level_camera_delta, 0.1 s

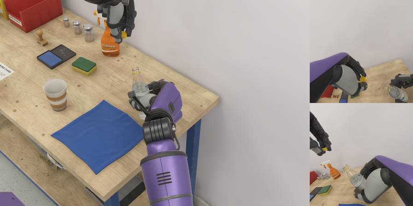R -62 1110 1158, -55 53 65, 75 -3 66, 52, tips 26 43 217, 37 121 219, 8 121 219, -22 119 213, -48 122 191. L -131 894 1251, 2 100 1, -37 1 -93, 18, tips 26 -59 217, 41 -105 219, 10 -102 218, -17 -75 98, -38 -73 89. Camera 2129, -1 71 71, 100 1 0

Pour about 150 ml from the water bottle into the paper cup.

R448497494488492489485t500538488i499482496m500484494r501495499l500500500 L499501500500499502485t505460485i496521492m499518492r500500500l501500501
